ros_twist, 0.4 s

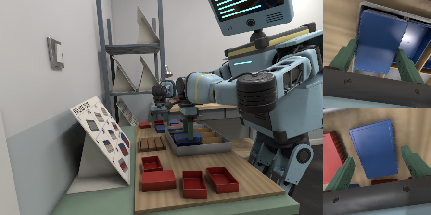R 524 -222 52, 0 0 -100, 100 9 0, 83. L 437 138 95, 0 0 -100, 4 -100 0, 69. Base. Camera 610 909 344, -8 -98 -16, -99 9 -5

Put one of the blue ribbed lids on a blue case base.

right_twist: {linear: {x: 0.000, y: 0.000, z: 0.000}, angular: {x: 0.00, y: 0.00, z: 0.00}}
right_gripper: {position: 0.083}
left_twist: {linear: {x: 0.000, y: 0.002, z: -0.041}, angular: {x: -0.01, y: -0.02, z: 0.00}}
left_gripper: {position: 0.061}
cmd_vel: {linear: {x: 0.000, y: 0.000}, angular: {z: 0.000}}
